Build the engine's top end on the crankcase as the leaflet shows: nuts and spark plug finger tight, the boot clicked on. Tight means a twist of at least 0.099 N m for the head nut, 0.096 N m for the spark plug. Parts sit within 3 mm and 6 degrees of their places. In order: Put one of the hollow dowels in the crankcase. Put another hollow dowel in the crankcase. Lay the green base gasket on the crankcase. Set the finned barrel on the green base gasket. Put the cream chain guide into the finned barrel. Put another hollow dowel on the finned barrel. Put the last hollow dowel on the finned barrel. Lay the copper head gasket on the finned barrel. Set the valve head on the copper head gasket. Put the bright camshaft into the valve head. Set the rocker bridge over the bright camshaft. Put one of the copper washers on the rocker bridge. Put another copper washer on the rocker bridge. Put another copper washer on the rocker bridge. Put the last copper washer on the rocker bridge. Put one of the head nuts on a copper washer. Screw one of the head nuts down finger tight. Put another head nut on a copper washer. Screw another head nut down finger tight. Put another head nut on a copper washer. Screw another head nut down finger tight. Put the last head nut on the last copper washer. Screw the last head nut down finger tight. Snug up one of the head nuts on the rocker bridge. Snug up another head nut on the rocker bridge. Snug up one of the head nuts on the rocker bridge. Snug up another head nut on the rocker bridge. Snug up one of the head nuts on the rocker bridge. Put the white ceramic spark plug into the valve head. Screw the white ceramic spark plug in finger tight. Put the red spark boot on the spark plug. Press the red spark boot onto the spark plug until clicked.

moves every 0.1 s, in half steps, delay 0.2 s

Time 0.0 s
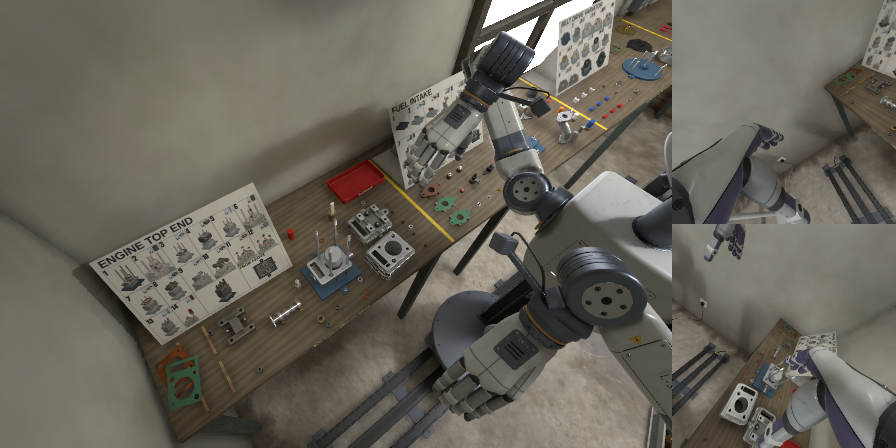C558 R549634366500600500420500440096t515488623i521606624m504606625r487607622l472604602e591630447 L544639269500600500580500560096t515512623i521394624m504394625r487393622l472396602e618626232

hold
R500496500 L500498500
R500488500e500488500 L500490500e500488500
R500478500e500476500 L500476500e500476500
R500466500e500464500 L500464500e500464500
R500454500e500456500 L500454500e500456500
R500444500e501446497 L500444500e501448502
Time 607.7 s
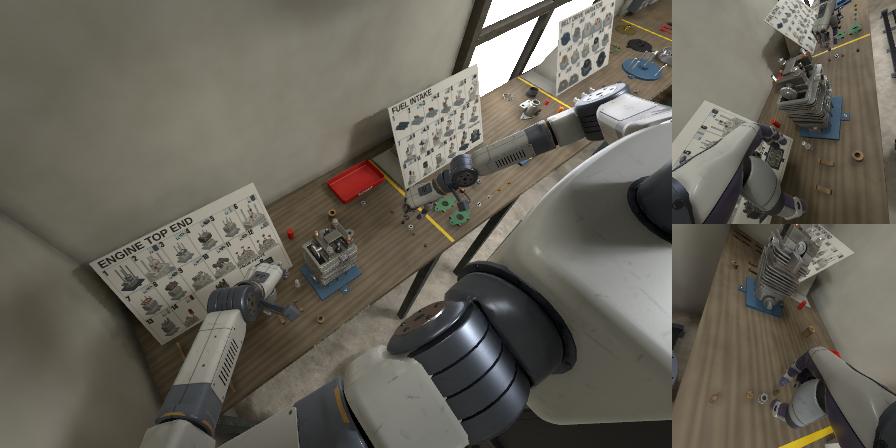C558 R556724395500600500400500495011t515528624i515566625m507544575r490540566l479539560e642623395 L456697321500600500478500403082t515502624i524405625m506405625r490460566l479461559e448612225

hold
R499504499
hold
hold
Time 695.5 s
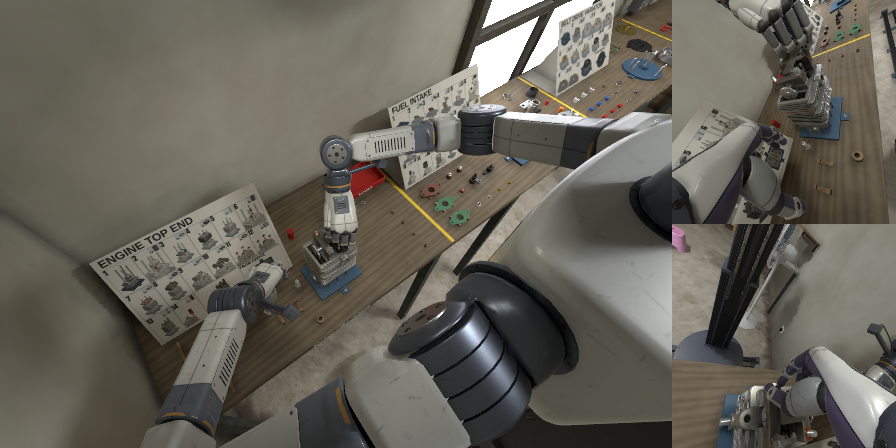C558 R500683354500600500512500401000t535540622i520561622m506544575r490540566l478539560e573626387 L456697321499600500478500403082t515502624i524405625m506405625r490460566l478461559e448612225

Rt499487501i501501502
Rt498494500i500497501
Rt499499500i500498501
hold
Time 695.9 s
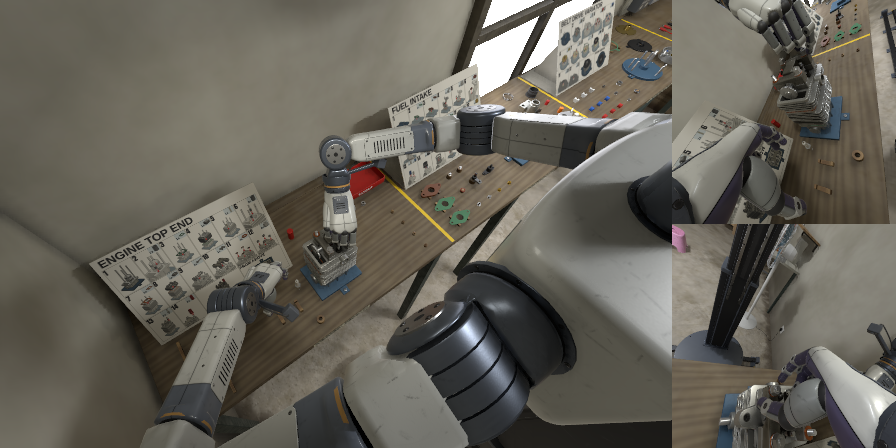C558 R500683353500600500512500401020t535520624i521567623m506544575r490540566l478539560e573626387 L456697321500600500478500403082t515502624i524405625m506405625r490460566l478461559e448612225

Ri500501502
Ri500501501
Ri500501501
R500500500500502500500e498494504
R500500500500504500500
R500500500500508500500
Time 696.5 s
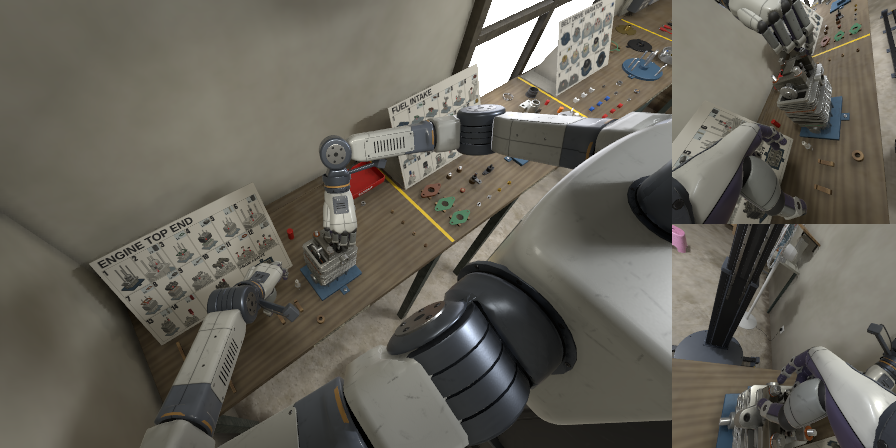C558 R500683354500600500512500401020t534520623i521567625m506544575r490540566l478539560e573626387 L456697321500600500478500403082t515502624i524405625m506405625r490460566l478461559e448612225

R500500500500510500500
R501500501500508500500
hold
R500500500500502500500
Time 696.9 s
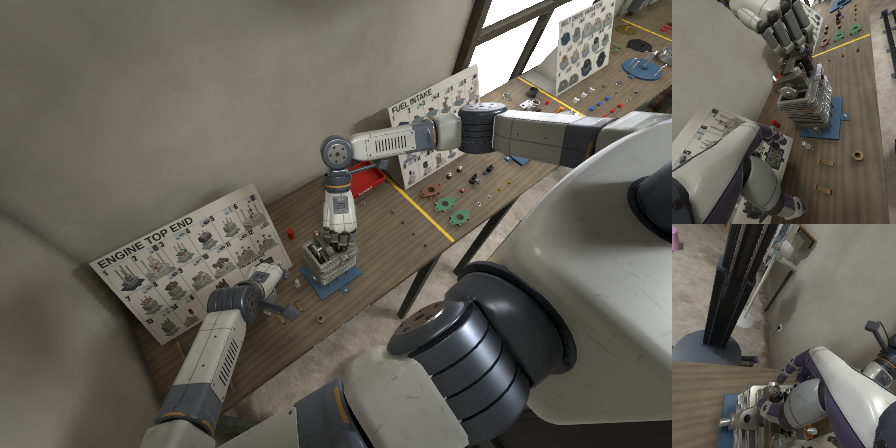C558 R500683353500600500508500400020t534520624i521567625m506544575r490540566l478539560e573626388 L456697321500600500478500403082t515502624i524405625m506405625r490460566l478461559e448612225

hold
hold
Rt486508501i500497500
hold
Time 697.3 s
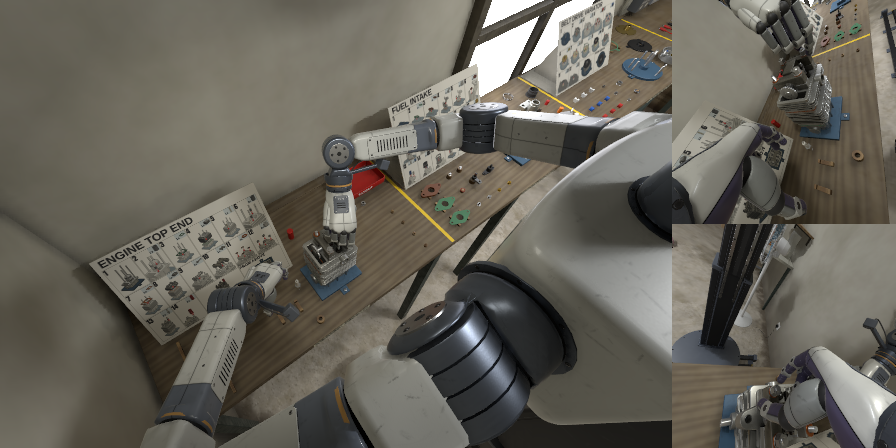C558 R500683354500600500506500400020t534520624i521567625m506544575r490540566l478539560e574626388 L456697321500600500478500403082t515502624i524405625m506405625r490460566l478461559e448612225

Ri500498500
hold
hold
hold
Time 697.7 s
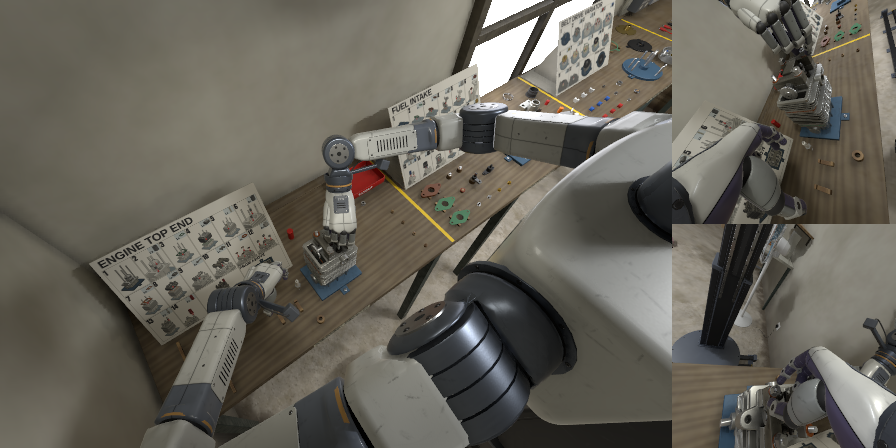C558 R500683353500600500506500400012t521527625i521565625m506544575r490540566l478539560e574626388 L456697321500600500478500403082t515502624i524405625m506405625r490460566l478461559e448612225

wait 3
Rt500516498i500490498
Rt501523495i500486495
Rt502523494i500486495
Rt503526490i500486495
Rt503527488i499487494
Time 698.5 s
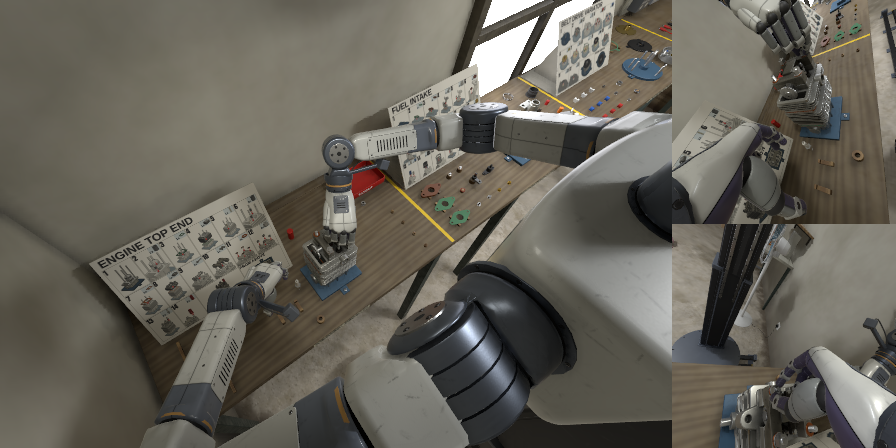C558 R500683354500600500506500400001t520536624i521559624m506544575r490540566l478539560e574626388 L456697321500600500478500403082t515502624i524405625m506405625r490460566l478461559e448612225

Rt505526489i499486495
hold
Rt506524489
Rt506524489
hold
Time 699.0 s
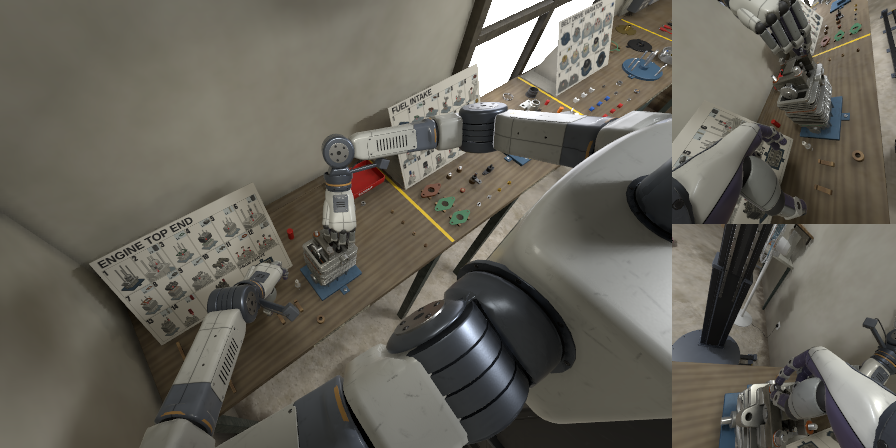C558 R500683354500600500506500400000t521539624i523561625m506544575r490540566l478539560e574626388 L456697321500600500478500403082t515502624i524405625m506405625r490460566l478461559e448612225

hold
Rt509524489
Rt511524489
Rt513523488
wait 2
Rt497511496i499490497
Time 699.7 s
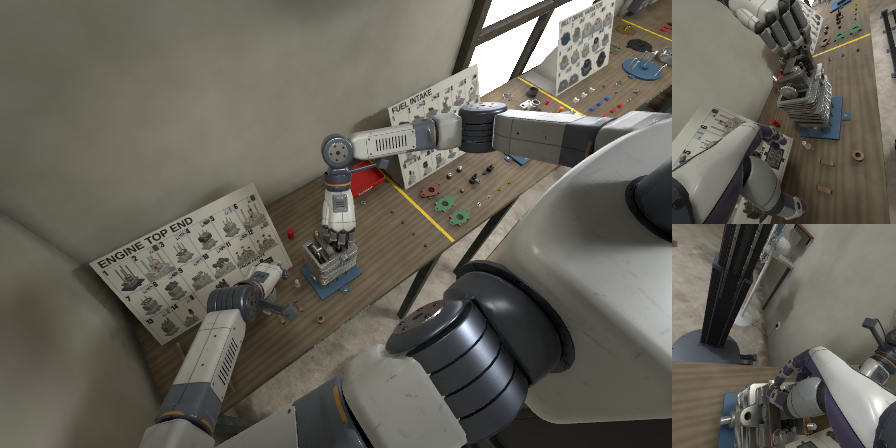C558 R499683354500600500506500400000t530539624i524561625m506544575r490540566l478539560e574626388 L456697321500600500478500403082t515502624i524405625m506405625r490460566l478461559e448612225

Rt496506498i498489495
Rt495505498
Rt495505498i498489495
hold
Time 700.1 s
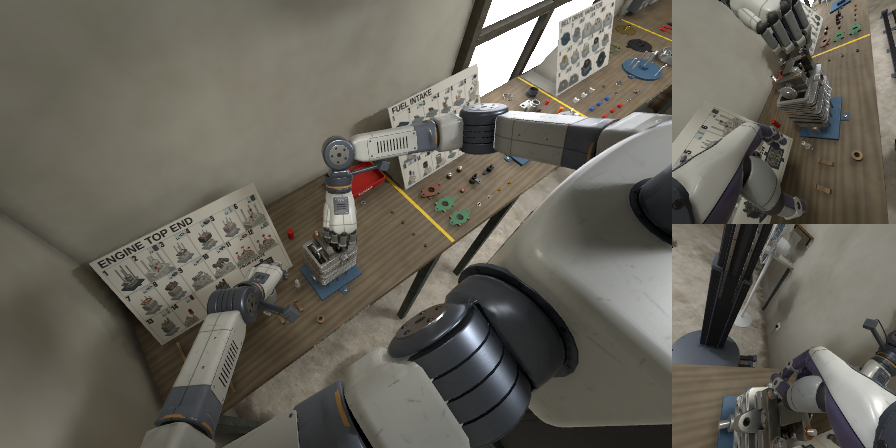C558 R500683353500600500506500400000t534559615i523555623m506544575r490540566l478539560e574626388 L456697321500600500478500403082t515502624i524405625m506405625r490460566l478461559e448612225

Rt496504498
hold
hold
Rt499477510i500507500
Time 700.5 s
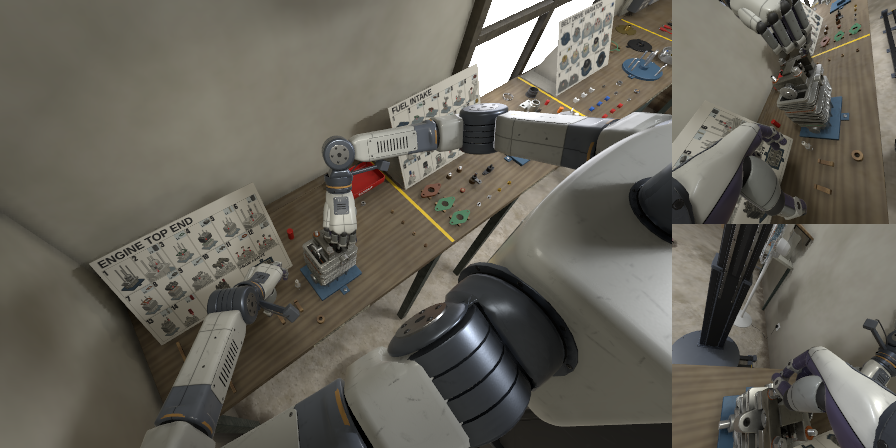C558 R500683353500600500506500400000t533559615i523555623m506544575r490540566l478539560e574626388 L456697321500600500478500403082t515502624i524405625m506405625r490460566l478461559e448612225

Rt501477508i499507500
Rt501478507
Rt500480503i500507499
Rt500480502i501507500
Rt499480501i500505502
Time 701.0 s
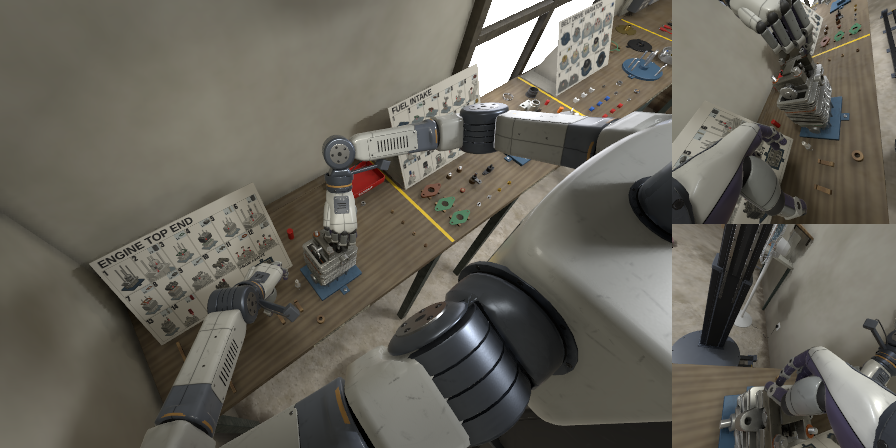C558 R500683353500600500506500400000t535541622i522561623m506544575r490540566l478539560e574626388 L456697321499600500478500403082t515502624i524405625m506405625r490460566l478461559e448612225

Rt499489501i499501502
Rt499497500i499500501
Ri499500501
Rt500502500
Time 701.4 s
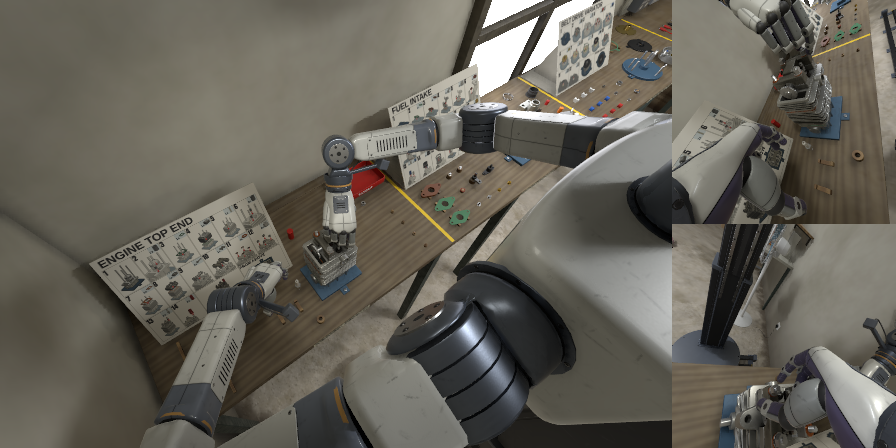C558 R500683353500600500506500400022t534519624i522568625m506544575r490540566l478539560e574626388 L456697321500600500478500403082t515502624i524405625m506405625r490460566l478461559e448612225

hold
hold
hold
R500500500500494500500
R500500500500490500500
